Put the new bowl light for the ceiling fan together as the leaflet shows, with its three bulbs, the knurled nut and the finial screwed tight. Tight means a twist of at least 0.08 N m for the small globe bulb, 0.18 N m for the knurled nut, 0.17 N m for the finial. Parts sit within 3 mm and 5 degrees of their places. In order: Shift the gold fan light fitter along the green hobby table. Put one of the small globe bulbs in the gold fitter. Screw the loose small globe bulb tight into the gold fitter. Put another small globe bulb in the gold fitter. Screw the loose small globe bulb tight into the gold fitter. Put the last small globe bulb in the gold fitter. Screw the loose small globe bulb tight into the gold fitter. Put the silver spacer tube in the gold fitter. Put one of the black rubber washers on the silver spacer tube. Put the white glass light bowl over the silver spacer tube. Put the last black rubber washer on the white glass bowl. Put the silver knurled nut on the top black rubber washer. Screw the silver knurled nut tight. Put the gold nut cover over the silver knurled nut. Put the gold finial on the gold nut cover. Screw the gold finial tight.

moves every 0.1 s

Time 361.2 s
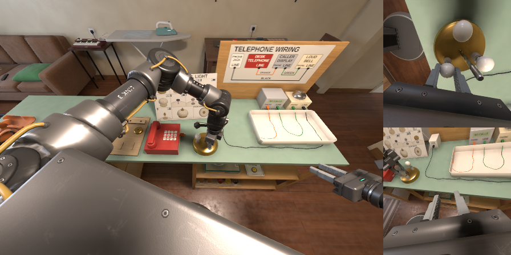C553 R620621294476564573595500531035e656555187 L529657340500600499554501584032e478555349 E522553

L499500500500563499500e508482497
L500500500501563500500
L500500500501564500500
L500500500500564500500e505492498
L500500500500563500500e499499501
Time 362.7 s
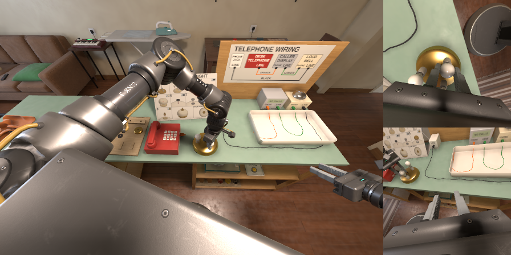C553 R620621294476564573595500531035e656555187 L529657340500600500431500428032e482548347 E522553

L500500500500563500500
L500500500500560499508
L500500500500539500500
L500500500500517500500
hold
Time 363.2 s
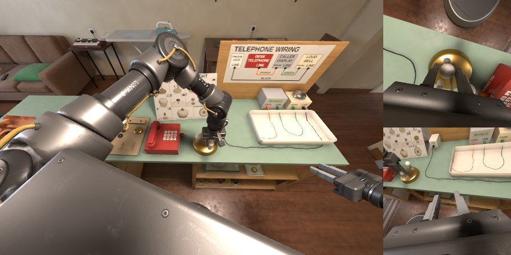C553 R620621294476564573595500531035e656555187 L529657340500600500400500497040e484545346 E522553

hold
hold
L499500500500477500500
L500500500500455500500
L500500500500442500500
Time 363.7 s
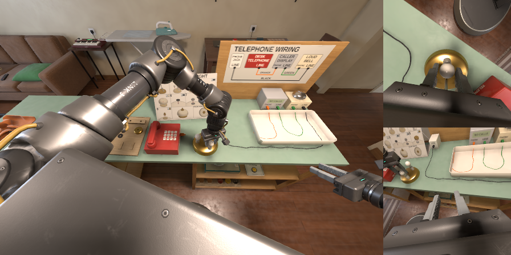C553 R620621294476564573595500531035e656555187 L529657340500600500405500470040e483547347 E522553

L500500500500442500500
L499500500500443500500
L499500500500443500500
L500500500500442500500
L500500499500441501500
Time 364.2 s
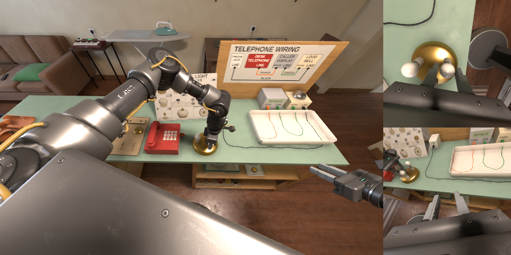C553 R620621294476564573595500531035e656555187 L529657340500600500485500401040e478555349 E522553

L500500500500442501500
L500500500500442500500
L500500500500443500500
L500500500500442500500
L499500500500442501500e496510500
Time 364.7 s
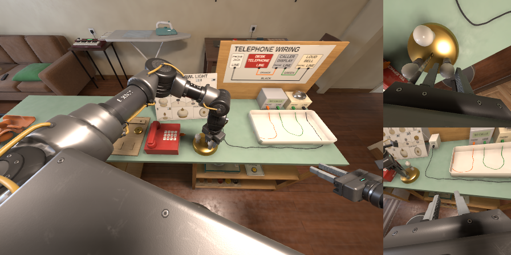C553 R620621294476564573595500531035e656555187 L529657340500600499577499436040e475563350 E522553

L499501500500443501500e499501500
L500500500500443501500
L501500500501443500500e500499500
L500500500500442500500e500500500
L500499500500442500497e500499500
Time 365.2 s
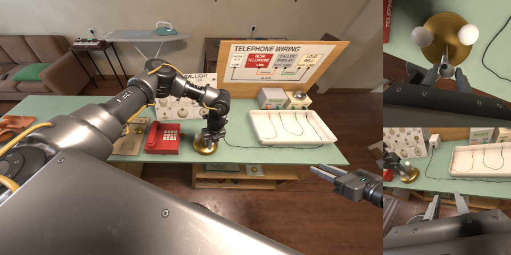C553 R620621294476564573595500531035e656555187 L529657340500600500598500521040e474563350 E522553

L499500499500442501500e502499499
L499500500500446501500e501497500
L500500500500465500497
L500500500500485500500
L500499500500497500497
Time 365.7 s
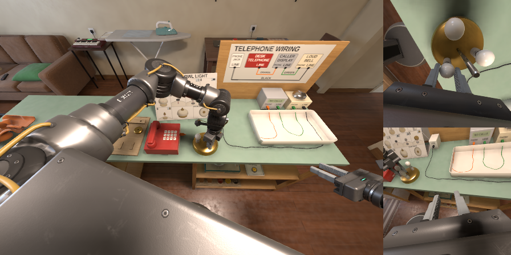C553 R620621294476564573595500531035e655555187 L528657340500600500560500580034e474563350 E522553

L500500500
hold
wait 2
L500500500500523500500
L500500500500545500500
L500500500500558500500e506484499
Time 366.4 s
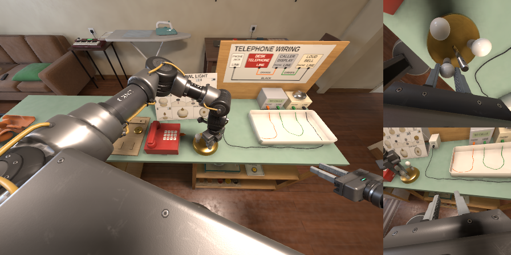C553 R620621294476564573595500531035e656555187 L529657340500600500586500551033e475561349 E522553

L500500500500558500500
L500500500500558500500
L500500500500558500500
L500500500500557500500
L500500500500558500500e508486498
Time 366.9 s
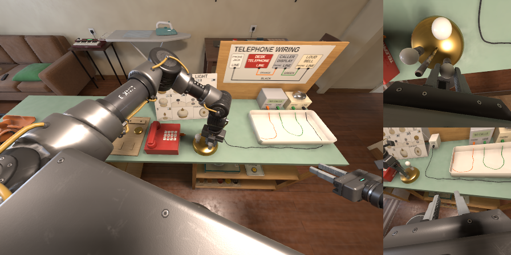C553 R620622294476564573595500531035e656555187 L529658340500600500589500454033e479555349 E522553

L499500500500558500500
L499500500500558500500e508484497
L499500500500557500500
L500500500500557500500e505492498
L500500500500558500500e501497500
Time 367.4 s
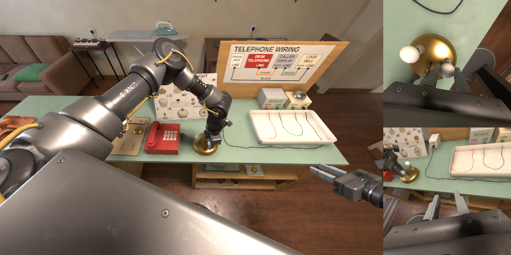C553 R620622294476564573595500531035e656555187 L528658340500600500509500400034e482549347 E522553

L500500500499559499496e498500501
L500500500499559500508e502498499
L500500501500559500500e500501500
L501500500500558500500e501500500
L500501501500558499500e500499500
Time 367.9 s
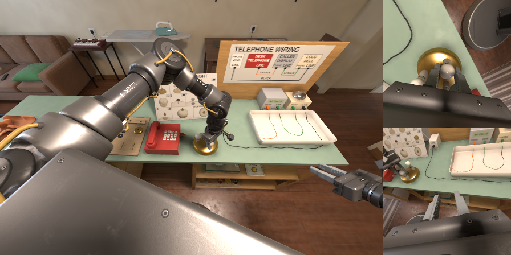C553 R620622294476564573595500531035e656555187 L529658340500600499427499432034e482549347 E522553

L501500501501559499500
L501500501500556499500
L501500501500535500500
L501500501500515500500
hold
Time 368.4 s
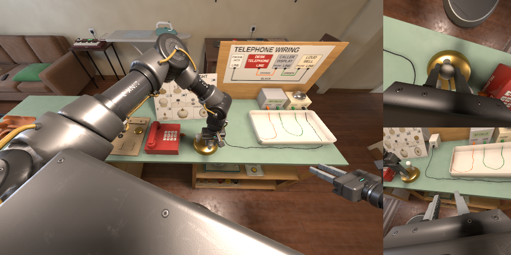C553 R620622294476564573595500531035e656555188 L529658340499600499400499498034e485546346 E522553

hold
L501500501500499500514
L501500501500499500512
hold
hold
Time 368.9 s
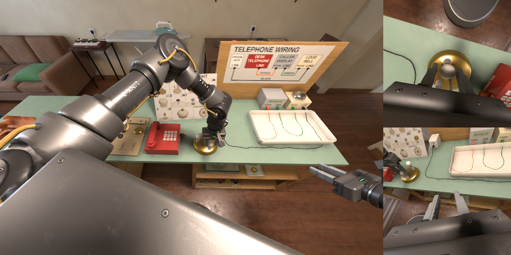C553 R620622294476564573595500531035e656555187 L529658340499600499400499498045e485546346 E522553

hold
L499499500
hold
hold
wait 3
L500486500500500500497
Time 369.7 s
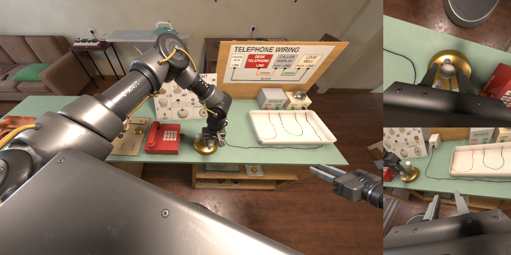C553 R620622294476564573595500531035e656555187 L529658340500600499400499498045e485545346 E522553

L499471501501498500496
L498454508503491500508
L494446513504482501497
L484444518505475501500
L472448521507471501500
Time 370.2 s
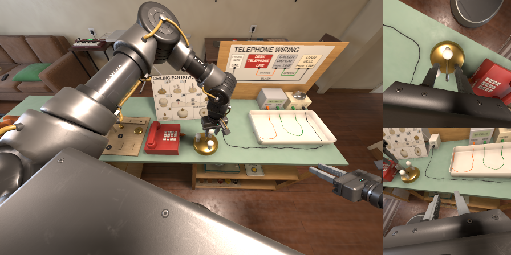C553 R620622294476564573595500531035e656555187 L526636345499600505403500476041e478529346 E522553

L458460521508469501500
L448471521509466500500
L440483520510463499497
L437493519511461497500
L437500517513459496497e450507509
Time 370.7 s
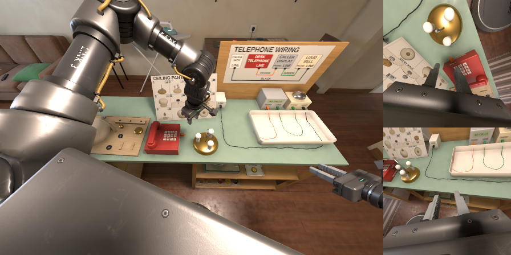C553 R620622294476564573595500531035e656555187 L500623355493598519434510426036e456519349 E522553

L436505515514458494500e453512507
L436509513515457493497
L436510512516457491500
L437512511516457489500
L436514510517457487500
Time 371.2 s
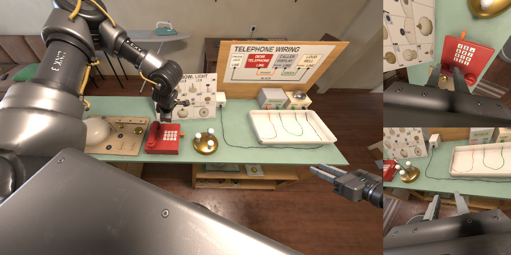C553 R620621294476564573595500531035e656555187 L471626361487593535495534406030e433525351 E522553

L436516509518458486500e460518498
L437517509518460485500e460519496
L438517508519461483500e456522493
L438517507519462482500e449524488
L437519505519464481500e440530480
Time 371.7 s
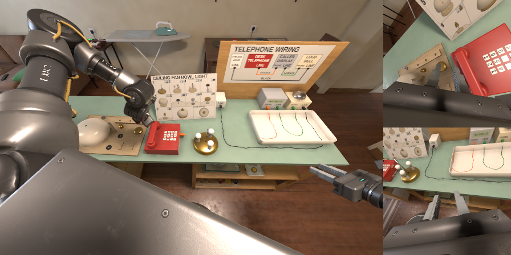C553 R620622294476564573595500531035e656555187 L436635366480583552570549449030e409535348 E522553

L439518504519467480500e427539468
L438519502518469480500e411548447
L439519501517471480500e406548424
L445515500514477484500e421536417
L453509500512482488500e440521424
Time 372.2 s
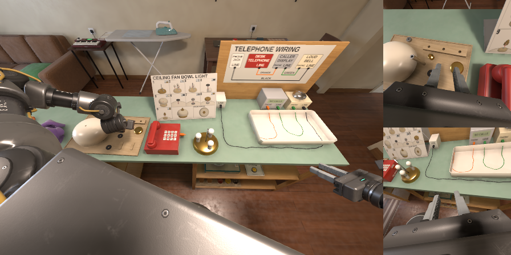C553 R620621294476564573595500531035e656555187 L407645367475574563596527506030e370556320 E522553

L461506501511487489500e460506437
L459505500511487489500
L457505499511488488500
L458504497509490490500
L465502497508493492500e491493479
